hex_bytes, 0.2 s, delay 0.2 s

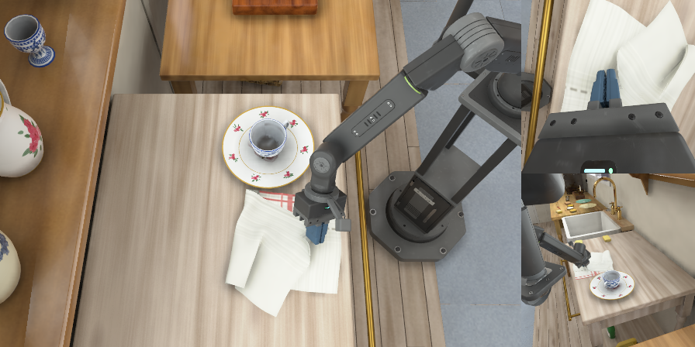R 95 1005 297, -8 79 -60, -86 -36 -37, 2. Camera 1039, -2 92 40, 100 2 0

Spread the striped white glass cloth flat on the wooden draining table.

7F27D27DF8308067FDF8A
